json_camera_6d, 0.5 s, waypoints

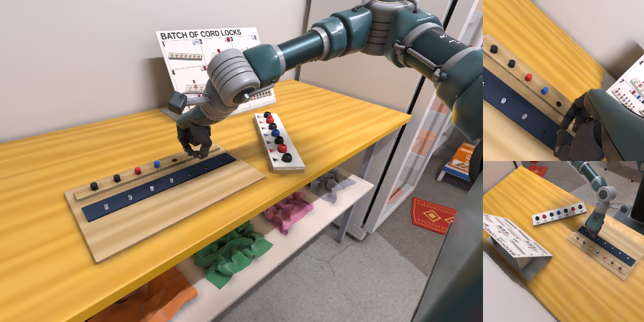R -108 -11 592, -5 85 53, -71 -40 58, 0, tips 17 36 107, 19 52 108, 7 43 70, -9 41 62, -21 39 56. Base. Camera 367, 4 -84 -53
{"arm": {"position": [-0.108, -0.011, 0.592], "rotation": [-0.700, 0.350, -0.623, -0.713, -0.402, 0.575], "gripper": 0.000, "thumb": [0.017, 0.036, 0.107], "index": [0.019, 0.052, 0.108], "middle": [0.007, 0.043, 0.070], "ring": [-0.009, 0.041, 0.062], "little": [-0.021, 0.039, 0.056]}, "base": [0.000, 0.000, 0.000]}

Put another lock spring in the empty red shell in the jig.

{"arm": {"position": [-0.012, -0.046, 0.618], "rotation": [-0.984, 0.057, -0.171, -0.175, -0.532, 0.828], "gripper": 0.000, "thumb": [0.017, 0.039, 0.106], "index": [0.019, 0.050, 0.107], "middle": [0.007, 0.043, 0.070], "ring": [-0.010, 0.041, 0.062], "little": [-0.021, 0.039, 0.056]}, "base": [0.000, 0.000, 0.000]}
